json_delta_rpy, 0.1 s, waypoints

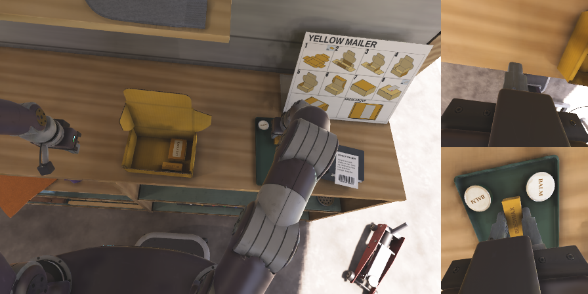R 553 -390 33, 18 0 -98, 2 -100 0, 25. L 410 247 121, 10 0 -99, -2 -100 0, 0. Base. Camera 160 -134 844, 37 -6 -93, 5 -100 8

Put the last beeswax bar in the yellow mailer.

{"right": {"position": {"x": -8.3, "y": 3.5, "z": 23.4}, "rotation": {"roll": 0.2, "pitch": 0.3, "yaw": -0.6}, "grip": 0.22}, "left": {"position": {"x": -0.8, "y": 0.7, "z": 0.2}, "rotation": {"roll": -0.1, "pitch": 0.0, "yaw": 0.0}}, "base": {"forward": 0.3, "left": -0.2, "turn_left": 0.0}}
